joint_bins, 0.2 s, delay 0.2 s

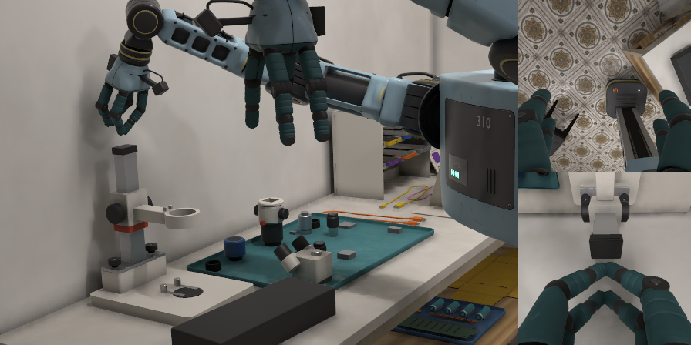R joints 106 51 -77 54 64 -100 -42, 591 -518 339, 26 -32 -91, 78 63 0, 0, tips 18 -3 130, 19 6 131, -19 5 130, -19 -5 130. L joints 132 34 -102 66 -62 115 -56, 495 237 430, 0 0 -100, 0 -100 0, 112, tips 19 66 131, 19 -66 131, -19 -66 131, -19 66 131. Torso joints 625. Base. Camera 773 1108 567, -27 -94 -20, -96 28 -5

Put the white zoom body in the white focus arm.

127 156 134 156 135 117 128 59 128 93 139 128 171 146 128 170 146 128 86 146 128 128 128 128 128 128 128 255 128 128 128 128 128 128 128 128 128 128 128 128 128 128 128 128
